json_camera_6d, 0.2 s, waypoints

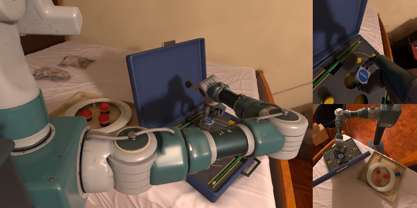R 234 76 923, -11 89 45, 65 -27 71, 46, tips 15 15 124, 24 77 126, 7 76 125, -10 42 56, -22 42 51. Base. Camera 648, 4 -85 -53
{"arm": {"position": [0.234, 0.076, 0.923], "rotation": [-0.749, -0.371, 0.549, 0.653, -0.272, 0.707], "gripper": 0.046, "thumb": [0.015, 0.015, 0.124], "index": [0.024, 0.077, 0.126], "middle": [0.007, 0.076, 0.125], "ring": [-0.010, 0.042, 0.056], "little": [-0.022, 0.042, 0.051]}, "base": [0.000, 0.000, 0.000]}

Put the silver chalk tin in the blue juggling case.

{"arm": {"position": [0.285, 0.063, 0.950], "rotation": [-0.745, -0.375, 0.552, 0.659, -0.286, 0.696], "gripper": 0.031, "thumb": [0.016, 0.026, 0.123], "index": [0.023, 0.073, 0.125], "middle": [0.006, 0.070, 0.124], "ring": [-0.010, 0.042, 0.056], "little": [-0.021, 0.041, 0.052]}, "base": [0.000, 0.000, 0.000]}
